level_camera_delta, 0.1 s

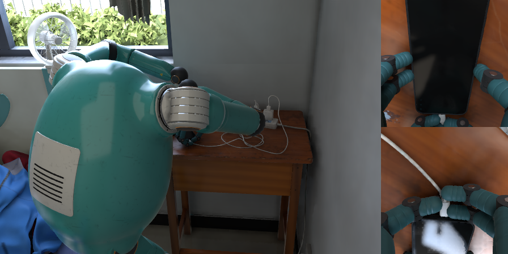R -41 839 1333, -1 100 -1, -87 -1 -50, 1, tips 0 -11 129, 12 5 132, -12 10 131. L -77 824 1426, -1 100 1, 94 0 34, 70, tips 0 43 145, 12 -44 146, -12 -44 146. Base. Camera 1585, -3 50 87, 100 5 0

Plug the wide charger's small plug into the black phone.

R494499505501512501499t500516489i500488491m500483490 L503504494499501499485t500471495i500528495m500527496 B500500500
